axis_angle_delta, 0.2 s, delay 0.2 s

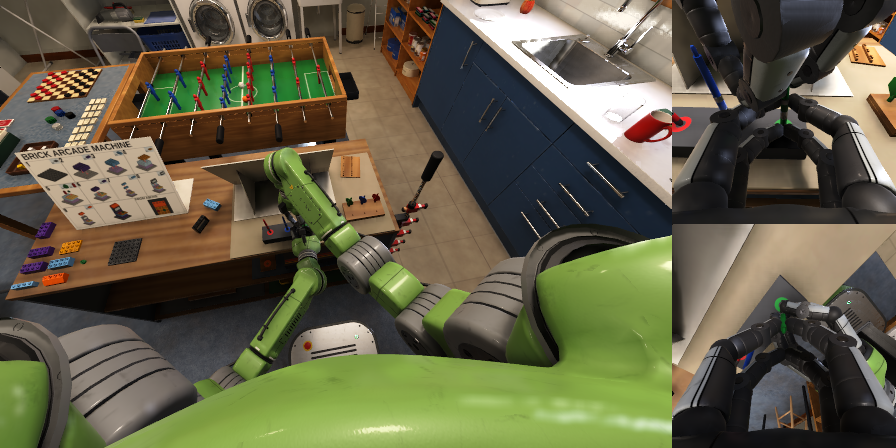R 510 51 887, 0 0 -100, -73 -68 0, 1, tips 18 -9 147, 18 9 147, -18 6 146, -18 -5 146. L 513 38 830, 94 2 -34, 2 -100 0, 3, tips 18 10 147, 18 -9 147, -18 -7 146, -18 6 146. Base. Camera 98 -10 1550, 49 -8 -87, -16 -99 0

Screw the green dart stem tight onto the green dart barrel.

right position: 1.7 0.4 0.0; rotation: 0.01 0.00 -1.00 57.6; gripper: 0.0; thumb: 0.0 1.0 -0.4; index: 0.0 -1.2 -0.6; middle: 0.0 -1.1 -0.6; ring: 0.0 1.2 -0.6
left position: 0.0 0.0 0.0; gripper: 0.0; thumb: 0.0 -0.6 -0.2; index: 0.0 0.8 -0.4; middle: 0.0 0.5 -0.2; ring: 0.0 -0.5 -0.3
base: 0.0 0.0 0.0
